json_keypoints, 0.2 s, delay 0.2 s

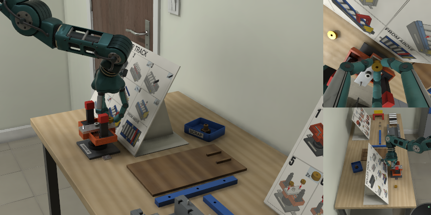R 300 -399 96, 0 0 -100, -34 -94 0, 23, tips 0 -20 153, 16 10 153, -18 10 152. Base. Camera -615 -1254 646, 75 54 -38, 59 -81 1
{"arm": {"points": [299.8, -398.6, 216.1, 307.3, -378.7, 96.1, 292.8, -418.9, 96.2], "thumb": [0.0, -19.7, 153.0], "index": [16.5, 9.5, 152.8], "middle": [-17.6, 10.1, 152.4]}, "base": [0.0, 0.0, 0.000]}

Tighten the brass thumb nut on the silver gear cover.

{"arm": {"points": [300.0, -399.3, 215.0, 309.2, -391.1, 95.0, 290.6, -407.5, 95.0], "thumb": [0.0, -7.1, 146.8], "index": [1.9, 1.2, 144.6], "middle": [-3.8, 1.7, 144.7]}}
